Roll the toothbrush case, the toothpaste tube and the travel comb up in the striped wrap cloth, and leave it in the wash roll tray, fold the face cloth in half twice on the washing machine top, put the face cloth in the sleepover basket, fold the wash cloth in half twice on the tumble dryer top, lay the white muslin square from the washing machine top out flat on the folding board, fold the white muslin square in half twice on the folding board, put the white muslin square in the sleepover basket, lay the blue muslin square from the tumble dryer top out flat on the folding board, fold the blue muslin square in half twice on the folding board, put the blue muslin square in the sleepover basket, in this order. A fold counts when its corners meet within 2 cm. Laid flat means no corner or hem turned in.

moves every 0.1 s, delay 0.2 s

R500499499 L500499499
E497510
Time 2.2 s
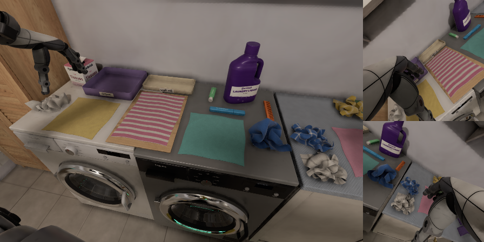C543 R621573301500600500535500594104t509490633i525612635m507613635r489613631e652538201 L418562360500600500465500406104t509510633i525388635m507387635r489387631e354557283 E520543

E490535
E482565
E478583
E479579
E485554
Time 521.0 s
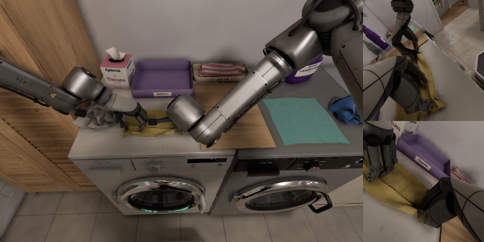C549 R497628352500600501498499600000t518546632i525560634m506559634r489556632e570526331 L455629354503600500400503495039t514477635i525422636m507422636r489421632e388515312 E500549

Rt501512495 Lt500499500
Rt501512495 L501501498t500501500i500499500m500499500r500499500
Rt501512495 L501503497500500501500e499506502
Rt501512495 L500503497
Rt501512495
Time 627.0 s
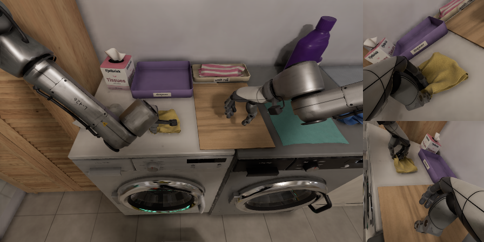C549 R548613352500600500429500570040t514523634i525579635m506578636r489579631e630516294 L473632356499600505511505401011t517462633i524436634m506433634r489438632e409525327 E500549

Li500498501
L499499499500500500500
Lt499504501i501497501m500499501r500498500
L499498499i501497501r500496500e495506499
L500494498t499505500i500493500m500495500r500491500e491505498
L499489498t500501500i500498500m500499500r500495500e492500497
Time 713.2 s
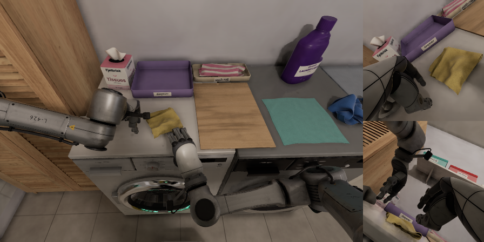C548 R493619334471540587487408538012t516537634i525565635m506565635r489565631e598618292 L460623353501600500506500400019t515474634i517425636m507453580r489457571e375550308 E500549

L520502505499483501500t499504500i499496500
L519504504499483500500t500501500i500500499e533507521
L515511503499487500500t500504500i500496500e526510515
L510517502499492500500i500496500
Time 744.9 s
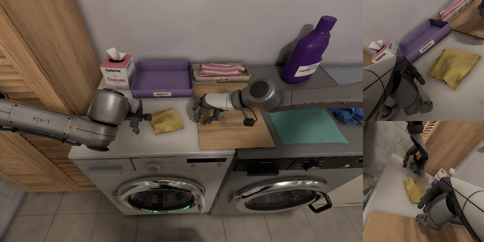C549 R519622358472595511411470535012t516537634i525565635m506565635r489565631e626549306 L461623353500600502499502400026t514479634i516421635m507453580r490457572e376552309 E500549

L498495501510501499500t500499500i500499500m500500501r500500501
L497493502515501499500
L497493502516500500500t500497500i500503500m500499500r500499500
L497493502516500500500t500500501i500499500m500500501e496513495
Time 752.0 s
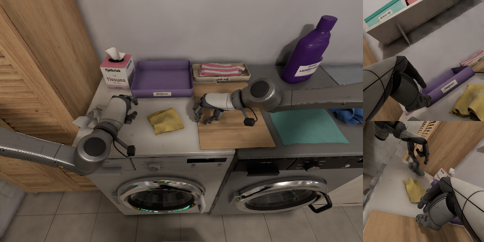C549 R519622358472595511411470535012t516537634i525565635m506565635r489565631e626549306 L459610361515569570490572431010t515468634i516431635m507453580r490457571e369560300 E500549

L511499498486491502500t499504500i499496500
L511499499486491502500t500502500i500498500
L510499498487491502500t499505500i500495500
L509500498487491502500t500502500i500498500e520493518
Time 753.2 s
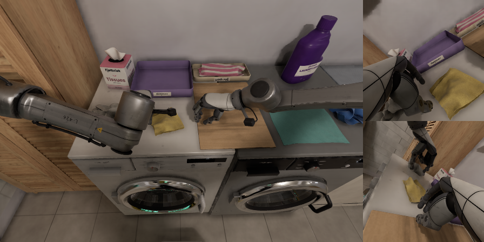C549 R519622357472595511411470535012t516537634i525565635m506565635r489565631e626549306 L471615358497598518520518404027t514479634i516419635m507453580r490457571e390556319 E500549

L506503500492495498500t499509500i500490500
L502500499t499508500i500492500
hold
hold
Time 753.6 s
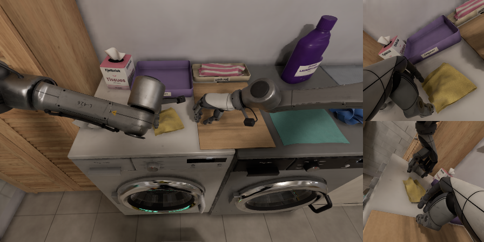C549 R519622357472595511411470535012t516537634i525565635m506565635r489565631e625549306 L475619358500600500529500404038t512487634i516411635m507453580r490457571e395555322 E500549

Li500499500
Lt500502501i501497501m500500505r500500501
Lt499508500i503491501m499497521r499502514
Lt498513500i506489501m498475545r498489541
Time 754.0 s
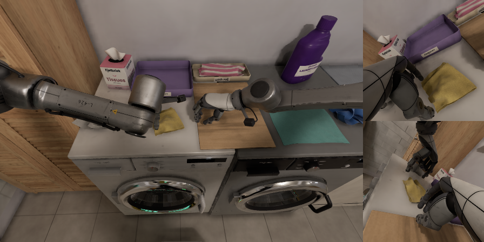C549 R519622357472595511411470535012t516537634i525565635m506565635r489565631e626549306 L475618358500600500529500404046t512492634i516406635m507453580r490457571e395555322 E500549

Lt498515499i506489500m499442547r497450557
Lt498511499i505490499m501446530r499433542
Lm502465508r501452517
Lm501483500r502478500
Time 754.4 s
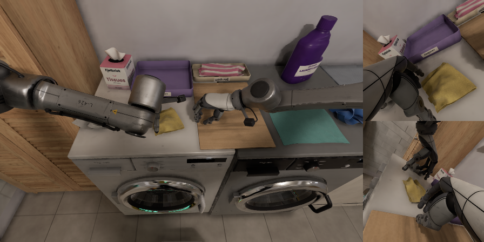C549 R519622357472595511411470535012t516537634i525565635m506565635r489565631e626549306 L475618358500600500529500404088t509508634i523392636m505414633r487429627e395555322 E500549

Lm500491500r501489499
R501498498t500499500m500501500r500501500 Lt500498501i501500500m500500501r500497499
R508496497500503499500 L499501499t501495501i501503500m500504500r500500499
R517493496499507498500t500498500i500502500m500503500r500502500 L499503499t500494502i501500500m500501500r500504499
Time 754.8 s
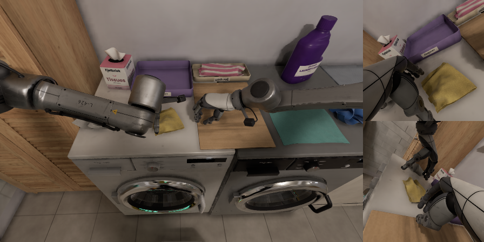C549 R519622357472595511411470535012t516537634i525565635m506565635r489565631e626549306 L475618358500600500529500404104t509510633i524390635m506388635r489390632e395555322 E500549

R521491495499509498500 L499504499t500501500i500497499m500500499r500500499
R521491495499508498500t500497500i500503500m500503500r500503500 L499504499t500499500i500498499m500503500r500503500
R521491495499508498500r500502500 L499505499500499500500t501497500i500503499m500507500r500506500
R521491496499508498500t500497500i500502500m500502500r500502500 L499505499t501491500i500506499m500509500r500508500
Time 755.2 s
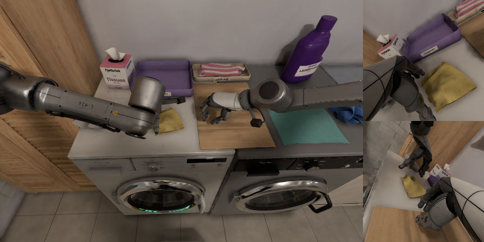C549 R527620356475596513414472544016t516535634i525567635m506567635r489567631e628542303 L475620358500600500529500404099t509507634i525392636m506391635r488392631e395556322 E500549

R521492496499508498500 L499505499i500505498m500510500r500509500
R520492496499507498500t500498500i500502500m500502500r500502500 L499504499t501494499i500506499m500511500
R520492496499506498500 L499504499t501493500i500508500m500511500r500506500
R521492497499505499500t500498500i500502500m500502500r500502500 L499504499500499500500t502491500i500510500m500505500r500507500
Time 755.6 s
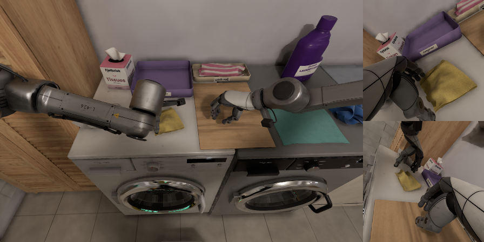C549 R536616355479597514420475554022t515532634i525569635m506570635r489570631e631532298 L475622358500600499530499405081t511498634i525400635m506403635r489402631e395558322 E500549

R521492497499505499500 L499504499t502490500i500510500m500505500r500509500
R521492497499505498500t500498500i500502500m500502500r500502500 L500504499t502490500i500510500m500506500r500510500
R521491497499506498500 L500504499t502490500i500510500m500509500r500510500
R521491497499506499500t500498500i500502500m500502500r500502500 L499505499501499500500t502490500i500511500m500510500r500505500
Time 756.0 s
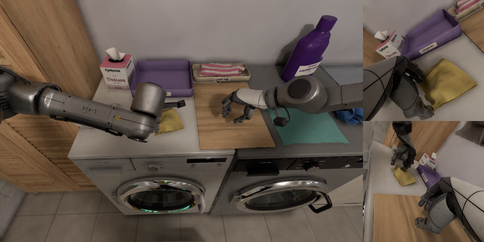C549 R545613354482597514424477561026t515530634i525571635m506572635r489572631e635526292 L475624358500600499531499405060t512488634i525412635m506412635r489412631e395559322 E500549

R520491496499505499500 L498509499t502490500i500511500m500511500r500505500
R519492497499505498500 L499513498502500500500t501492500i500505500m500505500r500504500
R512495498 L499509499t500497500i500504500m500504500r500504500
L499503499t500497500m500502500r500504500
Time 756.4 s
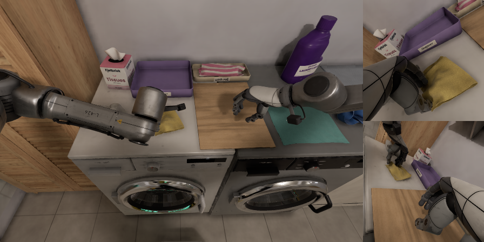C549 R554610353484598514429479567030t515528634i525573635m506574635r489574631e638521285 L475628358500600500532500405034t514475634i525425635m506425635r489420631e396562322 E500549

Lt500498499i500503499r500507500
R499499499 Lt500499500i500501500r500500501
Lt500499500i500501500r500502500
Lt500495499i500503499m500502499r500504500
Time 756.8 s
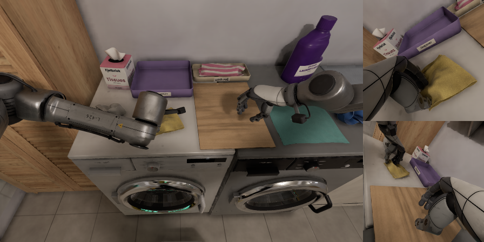C549 R557609353486598514430480568030t515528634i525573635m506574635r489574631e638518283 L475629358500600501532501405027t515471634i525429635m506427635r489427631e396564321 E500549

Lt501489498i499506499m500504499r500507500
Lt501485496i499508498m500505499
Lt501488497i499507499m500504499r500504500
Lt500491497i500506498m500504499r500503500
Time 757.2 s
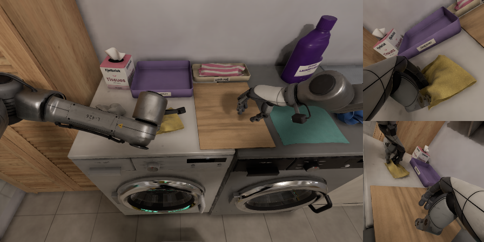C549 R557609353486598514430480568030t515528634i525573635m506574635r489574631e638518283 L475629358500600501532501405017t516464633i524433634m506430634r489431631e396564322 E500549

Lt499495499i500504499r500503500
Lt499495499i500504499m500503500r500503500
Lt499495499i500504499
Lt499495498i499505499m500503500r500502500
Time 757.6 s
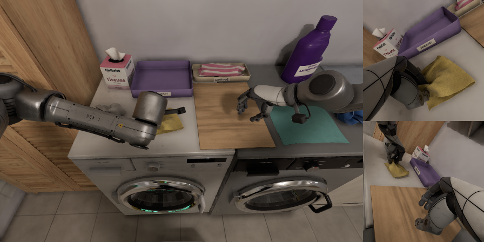C549 R557609353486598514430480568030t515528634i525573635m506574635r489574631e638518283 L475629358500600501532501405005t518456631i524437633m506434633r489435632e396564321 E500549

Lt499494498i499506499r500502500
Lt500494498m500503499r500502500
Lt500493498i500507498r500502500
Lt500493498r500502500
Lt500492498m500502500
Lt500492498i499507498m500503500
Lt500492497r500501500
L499500500t500491497i498508498m500504499r500502500
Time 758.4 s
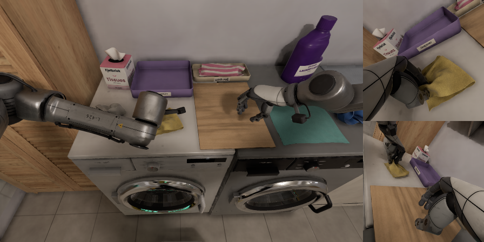C549 R557609353486598514430480568030t515528634i525573635m506574635r489574631e638518283 L475629358500600501532501405002t518456632i525438634m506438634r489440631e396564321 E500549

Lt500491497
Lt500491497i499509497
L499499499t500490497m500503499r500501500
Lt500489496i499509497
L498492499500502500500t500489496m500504499r500501500e499491501
L497481498499505500500t500489496
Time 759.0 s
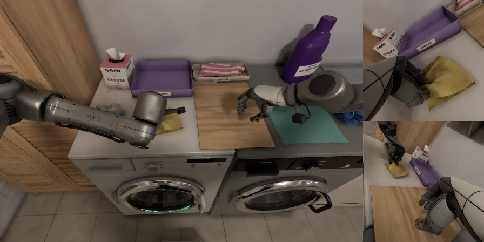C549 R557609353486598514430480568030t515528634i525573635m506574635r489574631e638518283 L475629358500600501532501405001t518456632i525439635m507439635r489442632e396564321 E500549

L494474498499508500500t500489496i498510497r500501500
L491473497499510500500t501489496
L488474497500511500500t501488496m500504498r500501500
L487475498500511500500t501488496
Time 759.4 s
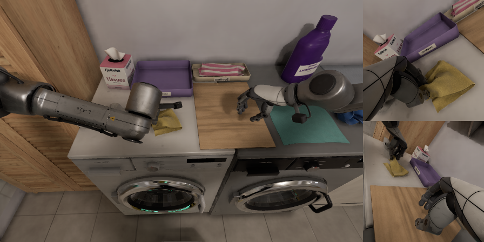C549 R557609353486598514430480568030t515528634i525573635m506574635r489574631e638518283 L473622358500600500523501403001t518456633i524439635m507440635r489443632e393558321 E500549

L489482498500509500500t501488495i499510496e484483490
Lt501488495r500501500e493490496
Lt501488495
L500499500499500499500t501488496
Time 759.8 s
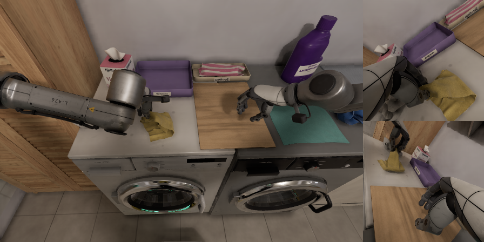C549 R557609353486598514430480568030t515528634i525573635m506574635r489574631e638518283 L469613357499600501509501400001t518456633i525439635m507440635r489444632e385550316 E500549

Lt501488496
Lt501488496
Lt501488495
Lt501488495
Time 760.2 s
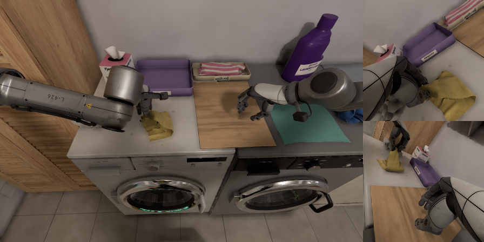C549 R557608353486598514430480568030t515528634i525573635m506574635r489574631e638517282 L469612357500600500509500400001t518456633i525439635m507440635r489445632e384547316 E500549

Lt501488495
L498494500t501488496
L496480502500503500500t501488496
L495467504500505500500t501488496e492475494
L494461505500505500500t501488495e493470493
L494461506500505500500t501488495e493470492
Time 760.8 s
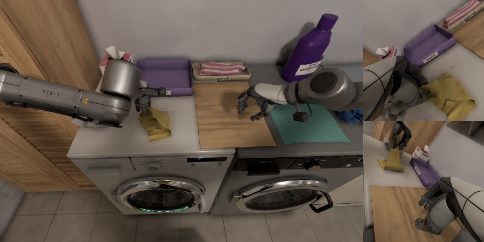C549 R557608353486598514430480568030t515528634i525573635m506574635r489574631e638517282 L468607358500600500507500400001t518456633i525439635m507440635r489445632e383545315 E500549

L494463505500504500500t501488495
L492462505500503500500t501488496
L490462503t501488496
L489462503t501488496
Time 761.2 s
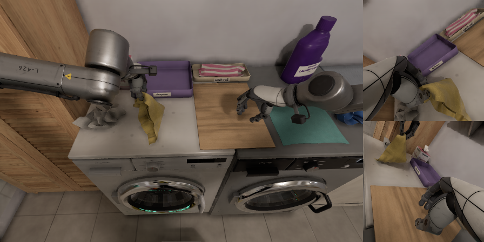C549 R557610353486598514430480568030t515528634i525573635m506574635r489574631e638519283 L466593361500600500500500400001t518456633i525439635m507440635r489445632e380535311 E500549

L489462502t501488495
L489462502t501488495
L489462503t501488495e496478489
L490468502t501488496
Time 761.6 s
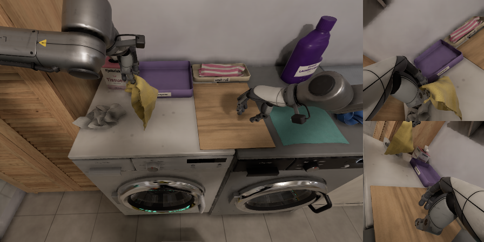C549 R557610353486598514430480568030t515528634i525573635m506574635r489574631e638519283 L462577362500600500499500400001t518456633i525439635m507440635r489445632e377525307 E500549

L495482500t501488496
Lt501488496
Lt501488495
Lt501488495
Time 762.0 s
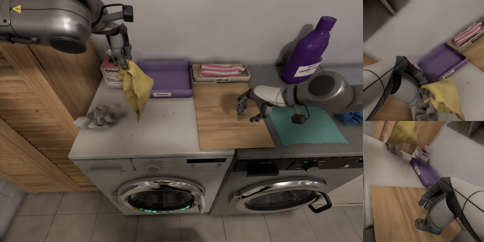C549 R557610353486598514430480568030t515528634i525573635m506574635r489574631e638519283 L459567363500600500499500400001t518456633i525439635m507440635r489445632e375518303 E500549

Lt501488495
Lt501488496
Lt501488496
Lt501488496
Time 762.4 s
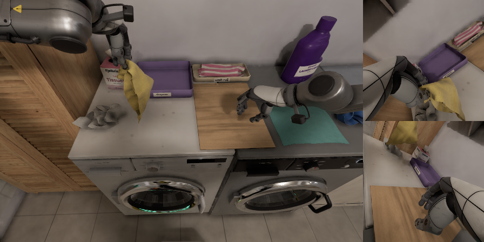C549 R557610353486598514430480568030t515528634i525573635m506574635r489574631e638519283 L459567363500600500499500400001t518456633i525439635m507440635r489445632e375518303 E500549

Lt501488495
Lt501488495
Lt501488495
R498499499 Lt501488496
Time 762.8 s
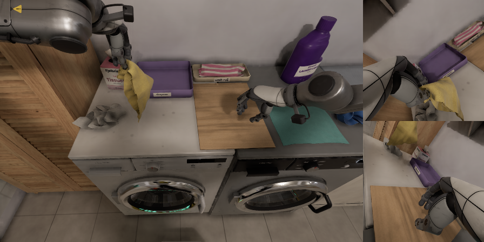C549 R557610353486598514430480568030t515528634i525573635m506574635r489574631e638519283 L459567363500600500499500400001t518456633i525439635m507440635r489445632e375518303 E500549

R487499497503501504500 Lt501488496
R473500495508502508500 Lt501488496
R465500493511502510500 Lt501488495
R463500493511502511500 Lt501488495m499504498
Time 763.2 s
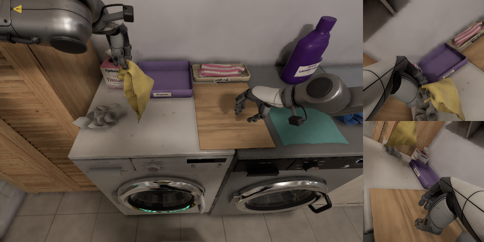C549 R553610352482597517431475568030t515528634i525573635m506574635r489574631e638520284 L459567363500600500499500400001t518456633i525439635m507440635r489445632e375518303 E500549

R462500493511502511500e495530518 Lt501488495
R461500494512501511500e490529523 Lt501488496
R460500494512501512500e488531525 Lt501488496
R462501495511502512500 Lt501488496
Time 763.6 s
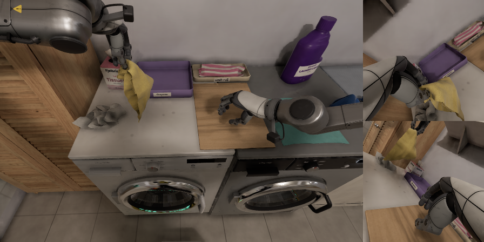C549 R537610351469589533438455565030t515528634i525573635m506574635r489574631e638531289 L459567363500600500499500400000t518456633i525439635m506440634r489445632e375518303 E500549

R474501496508501508500 Lt501488496
R489500497 Lt501488496
Lt501488495
R500499498500500500500 Lt501488495
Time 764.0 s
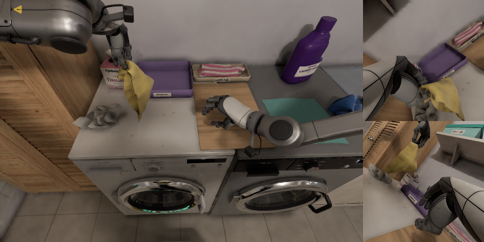C549 R524610350459580545446439559030t515528634i525574635m506574635r489574631e633543298 L459567363500600500499500400000t518456633i525439635m506440634r489445632e375518302 E500549

R500499499 Lt501488495
Lt501488496
Lt501488496
Lt501488496
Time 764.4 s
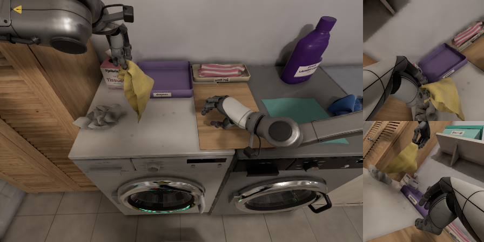C549 R524610350459579545446439559030t515528634i525574635m506574635r489574631e633543298 L459567363500600500499500400000t518456633i525439635m506440634r489445632e375518303 E500549

Lt501488495
Lt501488495
Lt501488495
Lt501488496
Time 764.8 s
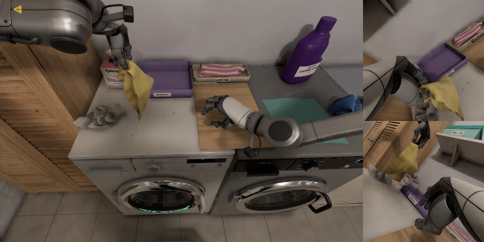C549 R524610350459579545446439559030t515528634i525574635m506574635r489574631e633543298 L459567363500600500499500400000t518456633i525439635m506440634r489445632e375518303 E500549

Lt501488496
Lt501488496
R506501499498502499500t500499500i500501500m500501500r500501500 L508499497t501488495
R517504499495506497500 L524499494t501488495i498511496
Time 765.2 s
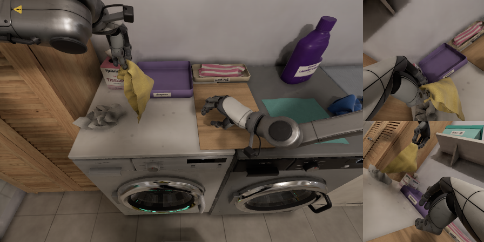C549 R524610350459579545446439559030t515528634i525574635m506574635r489574631e633543298 L459567363500600500499500400000t518456633i525439635m506440634r489445632e375518303 E500549

R527505499493509495500t500498500i500502500m500502500r500502500e506487490 L537499492t501488495
R531506499493509494500e507483489 L542499491t501488496
R530505500493509495500t500497500i500503500m500502500r500502500e506485489 L541499491t501488496
R529505501492510495500r500502500e504484491 L540500491t501488495
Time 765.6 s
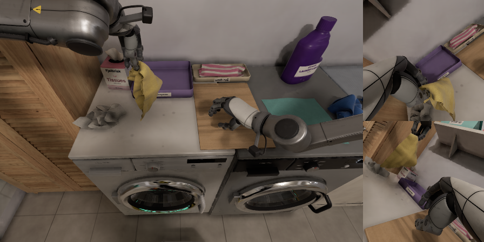C549 R533612350467585542449447568033t515526634i525575635m506576635r489576631e635540295 L470567361500600500500500400000t518456633i525439636m506440634r489445632e381518308 E500549

R529505501492510494500t500497500i500502500m500502500r500503500 L540500492t501488495
R529506500492510494500r500502500 L540500492t501488495
R529506500492509494500t500498500i500502500m500502500r500502500 L539500492501500499500t501488495e537496517
R529505500492509494500e504490490 L540499491t501488496m500504499
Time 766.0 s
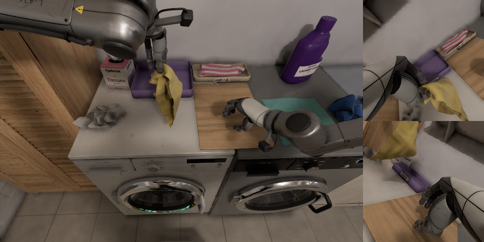C549 R546615350479591535456459580038t514524634i525578635m506578635r489579632e638533290 L487567358500600499500499400000t518456633i525439636m506440634r489445632e396516318 E500549

R522503499494507495500e503496492 L530499493t501488496
R511501499 L514500496t501488495
Lt501487495
R497499500500501499500 Lt501487495m500504498
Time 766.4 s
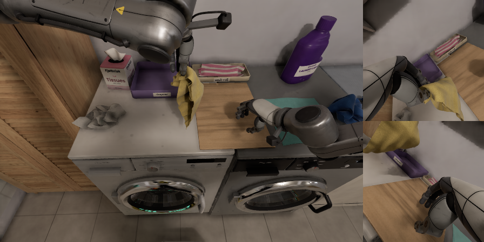C549 R557618350488595528463470588041t514522634i525579635m506579635r489580632e639530285 L501567356500600500500500400000t518456633i525439636m506441635r489445632e410514324 E500549

Lt501487495
Lt501487495
R500499498 Lt501487495
Lt501487495
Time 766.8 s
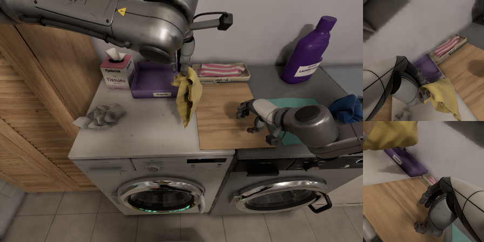C549 R557618350489596528464470588041t514522634i525580635m506579635r489580632e640529285 L501567356501600500500500400000t518456633i525439636m506441635r489445632e411514324 E500549

Lt501487495
R498499499 Lt501487495
Lt501487495
Lt501487495
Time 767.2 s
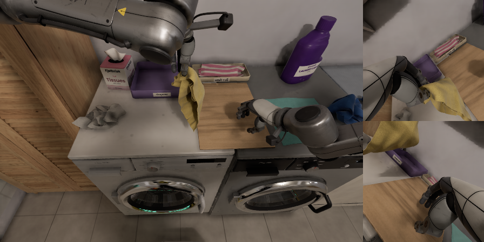C549 R557618350489595528464470588041t514522634i525580635m506579635r489580632e640529285 L501567356501600500500500400000t518456633i525439636m506441635r489445632e411514325 E500549

Lt501487495
Lt501487495
Lt501487495
Lt501487495
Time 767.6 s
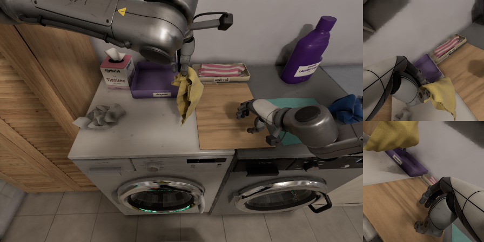C549 R557618350489595528464470588041t514522634i525580635m506579635r489580632e640530285 L501567356501600500500500400000t518456633i525439636m506441635r489445632e411514324 E500549

L495510497t501487495
L491523495499500500500t501487495
L483528495t501487495
L476524496t501487495
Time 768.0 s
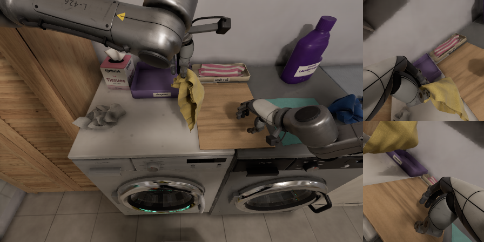C549 R557618350489595528464470588041t514522634i525580635m506579635r489580632e639530286 L500570355500600500500500400000t518456633i525439636m506441635r489445632e410515325 E500549

L472521496t501487495
L472519496t501487495
L472520497t501487495
L471521498t501487495
